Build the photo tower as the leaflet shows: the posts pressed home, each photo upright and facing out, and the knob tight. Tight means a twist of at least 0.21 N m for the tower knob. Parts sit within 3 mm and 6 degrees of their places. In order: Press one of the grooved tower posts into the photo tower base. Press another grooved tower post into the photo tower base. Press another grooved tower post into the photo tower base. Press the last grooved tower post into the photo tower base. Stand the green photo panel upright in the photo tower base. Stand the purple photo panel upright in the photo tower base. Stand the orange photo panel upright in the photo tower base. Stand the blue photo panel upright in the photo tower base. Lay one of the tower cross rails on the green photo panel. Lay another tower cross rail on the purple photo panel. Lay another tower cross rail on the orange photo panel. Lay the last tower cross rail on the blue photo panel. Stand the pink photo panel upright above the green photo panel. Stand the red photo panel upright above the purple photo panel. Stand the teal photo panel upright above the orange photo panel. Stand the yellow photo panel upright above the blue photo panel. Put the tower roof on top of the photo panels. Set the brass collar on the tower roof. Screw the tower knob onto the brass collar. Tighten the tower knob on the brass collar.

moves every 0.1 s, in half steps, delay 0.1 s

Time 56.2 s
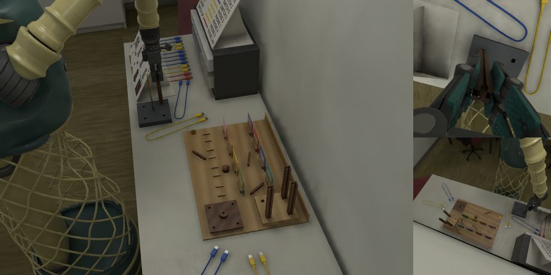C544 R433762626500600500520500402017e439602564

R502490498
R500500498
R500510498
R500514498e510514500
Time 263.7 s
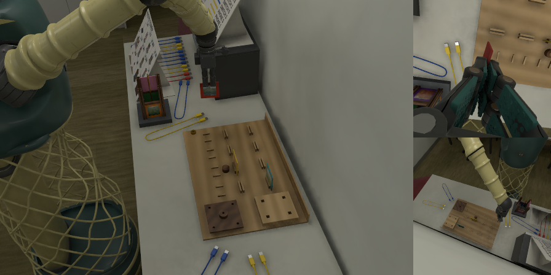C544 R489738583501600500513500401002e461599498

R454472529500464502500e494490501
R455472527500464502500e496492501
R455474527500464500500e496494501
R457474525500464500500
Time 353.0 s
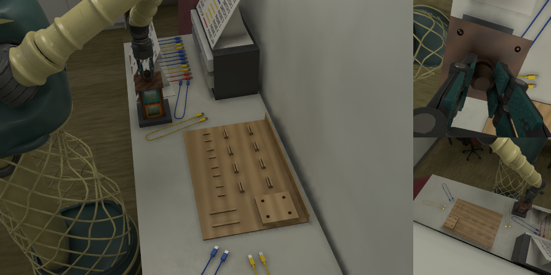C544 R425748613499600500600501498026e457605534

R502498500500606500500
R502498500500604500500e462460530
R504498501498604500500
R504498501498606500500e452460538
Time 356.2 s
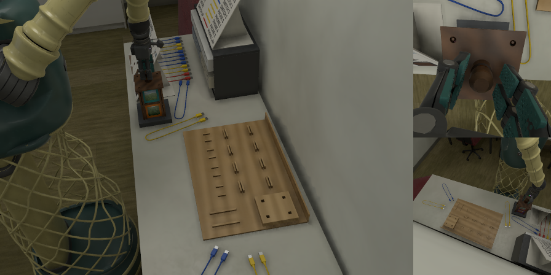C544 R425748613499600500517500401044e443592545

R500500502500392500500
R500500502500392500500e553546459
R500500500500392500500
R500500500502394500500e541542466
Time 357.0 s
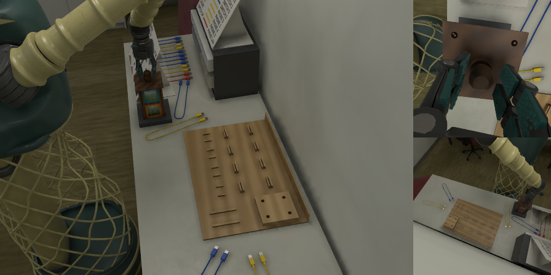C544 R425748613499600500597501522044e461610531

R498500502500398500500e522532483
R500500500500398500500e521530480
R500500500502396500500
R500500500502396500500e516526483
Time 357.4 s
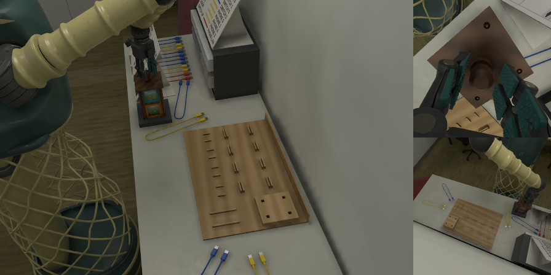C544 R425748613499600500553501585044e466617527

R498500500500398500500e516526485
R500500500500398500500e513524489
R500500500500398500500e513522489
R498500500502398500500e511520488
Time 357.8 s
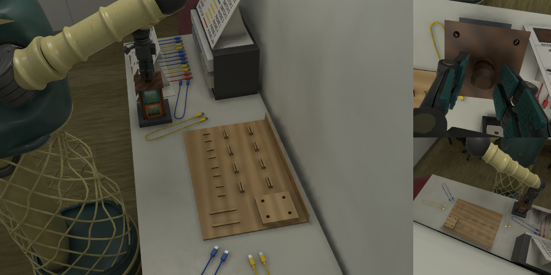C544 R425748613500600499478500598044e469622524

R498502500502396500500e511520488
R500502498500404498500e508518492
R500500500500422498500
R498498502500444500500e505510495
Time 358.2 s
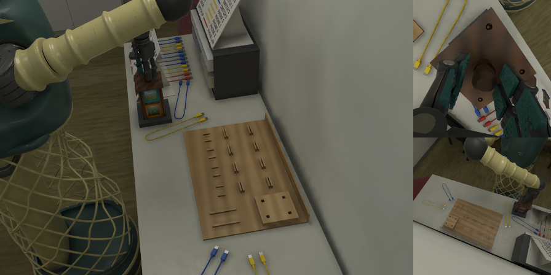C544 R425748613500600500420500560044e470625522

R500498502500472500500
R500500500
hold
R500500500500500500460
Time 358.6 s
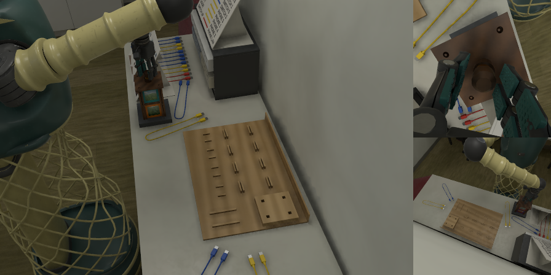C544 R425748613500600500413500550044e471626522

R500500500500500500460
R500500500500502500460
R500500500500502500472
R502500498500500500500
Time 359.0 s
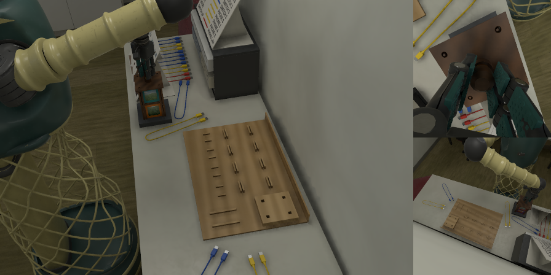C544 R424748613500600500413500550026e471626522

hold
R502500498500510500500
R502500500500532500500
R502500500500556500500e495492505
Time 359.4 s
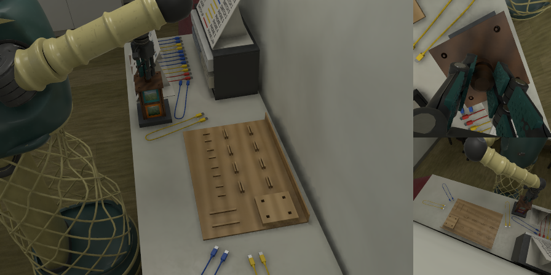C544 R424748613500600500419500559026e470625522

R502500500500582500500e495490503
R502500498500600500500
R502500498500604500500e490480510
R502500498500606500500
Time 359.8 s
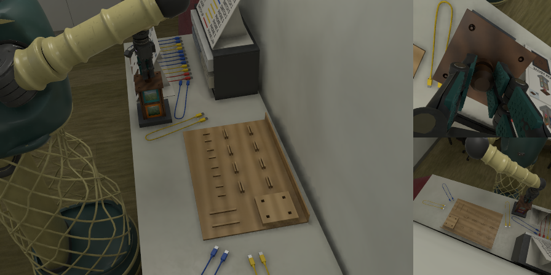C544 R424748613500600500474500597026e469622524

R502500500500606500500e489480512
R502500500500606500500
R502498500500604502500e484476515
R502498500500604502500e485476511
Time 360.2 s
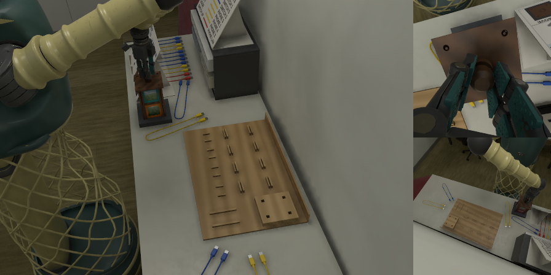C544 R424748613500600500551500586026e466617527

R502498500498606500500e484476515
R502498500498606500500
R502498500498604500500e479468520
R502498500498604500500
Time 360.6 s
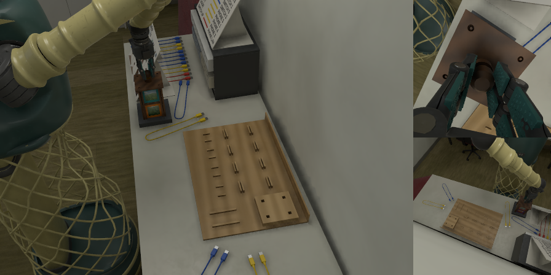C544 R425748613500600500594500534026e463612530

R502498498500604500500e474466523
R502500498500604500500
R502498498498606502500e468464525
R502500498498606502500e465464527
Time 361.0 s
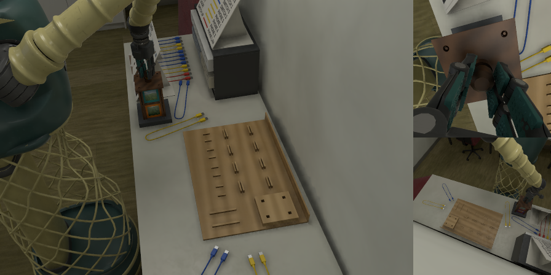C544 R425748613499600500586501448026e455603536

R502500498500604500500e462462530
R502500498500604500500
R502500498498604500500e450458540
R502500498498604500500
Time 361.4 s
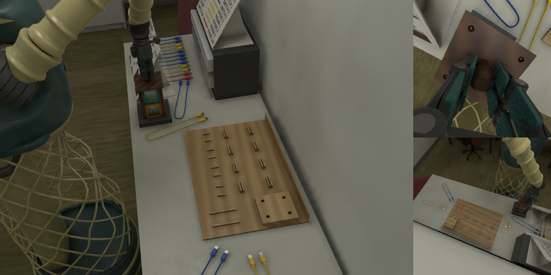C544 R425748613499600501533501406026e449596541

R504500499498604500500e443460544
R504498499498606500500
R504498499498606500500e436464549
R504498499498598500500
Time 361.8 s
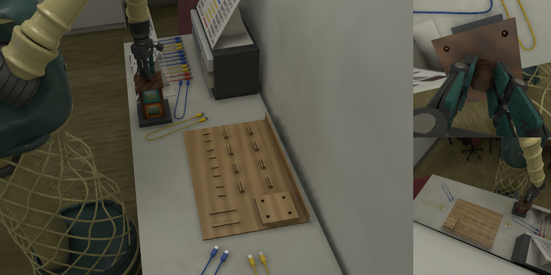C544 R425748613499600501448500415026e433586553

R502498498498578500500e448478537
R502498498498554498500e464486525
R502498498498528500500
hold
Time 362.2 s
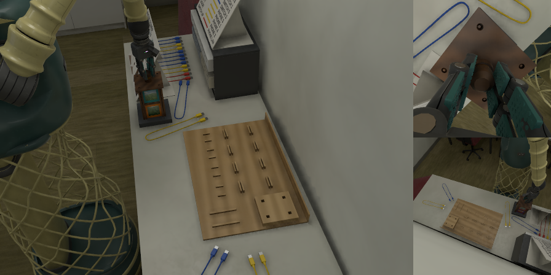C544 R425748613500600501418500443026e426583558

hold
hold
hold
R502498498498500500518
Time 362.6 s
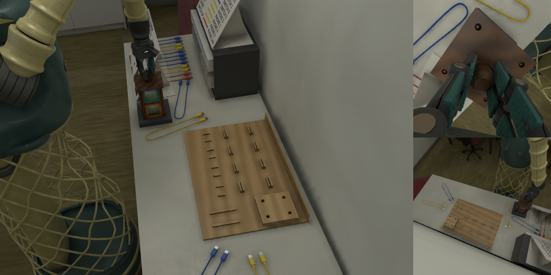C544 R425748613499600501417500445026e426583558

hold
hold
hold
R500500502500494500500
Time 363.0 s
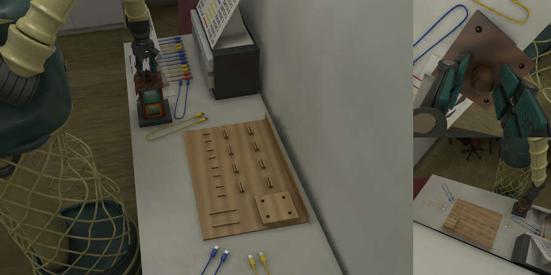C544 R425748613500600500417500445044e426583558

R500500502500478500500
R498500500500464500500
R498502498500454500500
R500502498500440500500e536516475
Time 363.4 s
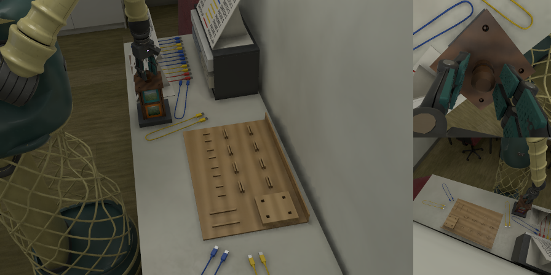C544 R425748613500600500433500426044e429584556

R500500500500420500500e552526463
R500500500500404500500e560532454
R498500498500400500500e562538453
R498500500500398500500
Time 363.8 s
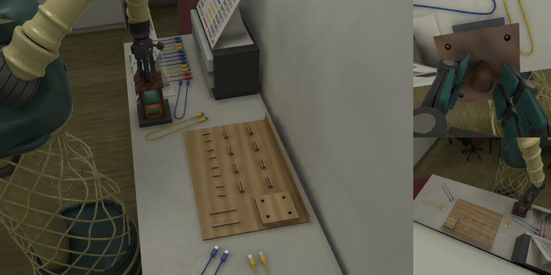C544 R425748613499600500494500400044e442591547

R500500502500398500500e555542457
R502500502500400500500
R502500502502400500500e545542463
R500500502502398500500e543542465
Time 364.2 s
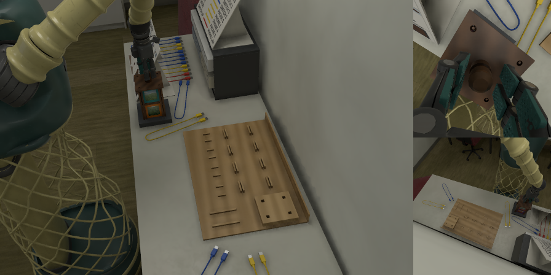C544 R426748613499600500558500419044e450598540

R498500500500398500500e538542470
R498500500500398500500
R500500500500398500500e528534476
R500500500500400500500e528536476
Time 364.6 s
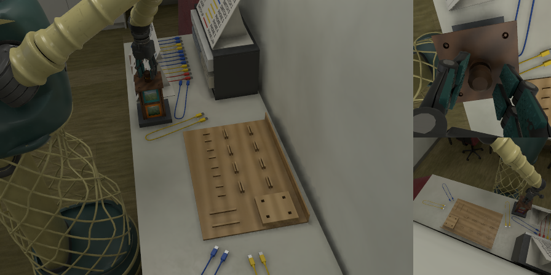C544 R425748613499600500600501493044e460609532

R502500500500400500500
R500502500502398500500e520530482
R500500500502398500500e521532480
R498500500500398500500e518530484
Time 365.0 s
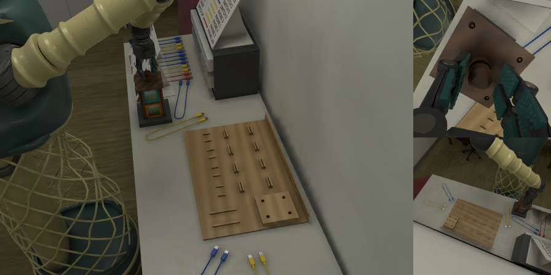C544 R425748613499600500577501564044e465615527

R500500500500398498500
R498500502500400500500e516526485
R498500502500400500500
R498502500500398500500e513524489
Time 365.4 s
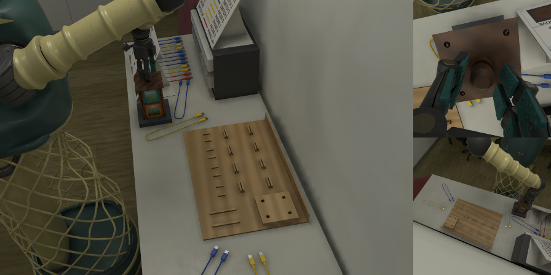C544 R425748613500600499510501599044e468621525

R498500500502398500500
R500500500502398500500e511522486
R500500500500398500500
R498500500500406500500e508518494
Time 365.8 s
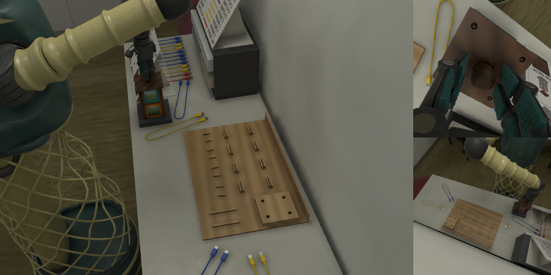C544 R425748613500600500437500578044e470625522

R500500502500424500500
R500500500500446500500e505512495
R500500500500474500500
hold
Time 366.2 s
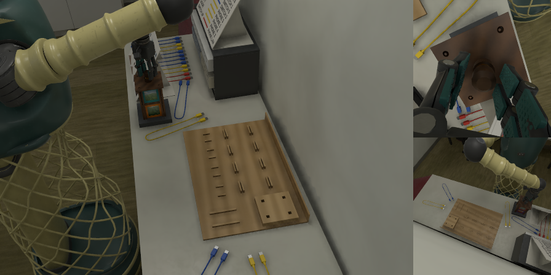C544 R425748613500600500411500546044e471628521

hold
R498500502500500500460
R498500500500500500460
R500500500500500500460
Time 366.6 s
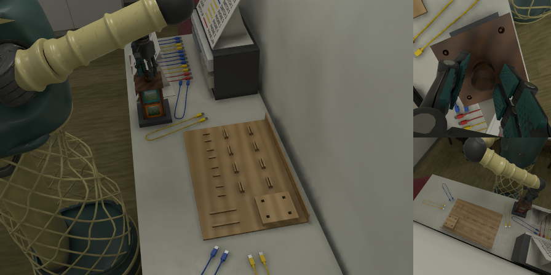C544 R425748613500600500411500545038e471628521

R502500500500500500471
hold
hold
R502500500500510500500
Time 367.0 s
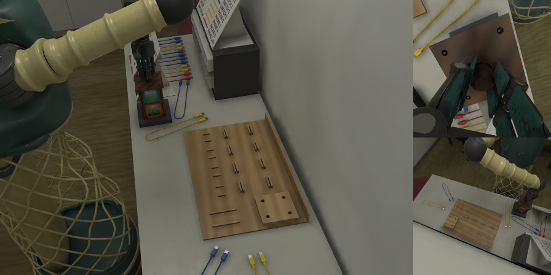C544 R425748613500600500411500545026e471628522

R502500500500532500500
R502498500500558500500e496490501
R502498498500582500500e493488505
R502498498500598500500e492484506
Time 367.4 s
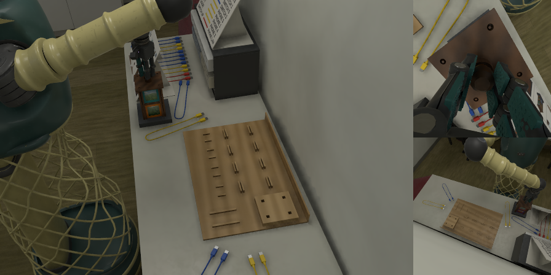C544 R424748613500600500436500577026e470625522

R502498498500604500500e490478508
R502498498500606500500e490478508
R502498500498606500500e490480510
R502498500498606500500
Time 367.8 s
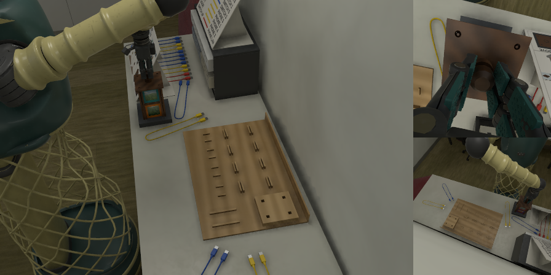C544 R424748613500600500509500600026e468621524

R502498500498606500500e487476513
R502498500498606500500
R504498501498606500500e484474515
R504498501498604500500
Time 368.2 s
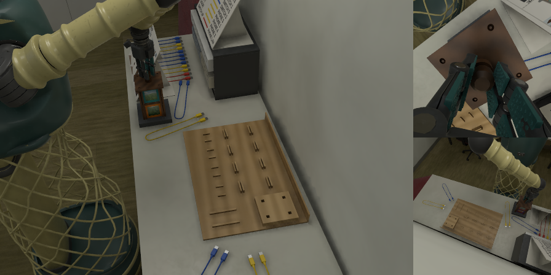C544 R425748613500600500577500563026e465616527

R504498499498604500500e481470518
R502498498498606500500
R502498498498606500500e477466519
R502496498498604502500
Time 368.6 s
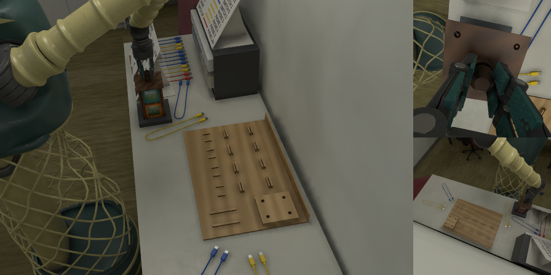C544 R425748613500600500600500490026e460609532

R502498498500604502500e470462522
R504498499500606500500e469464526
R502498498498606500500
R504498499498606500500e460460530
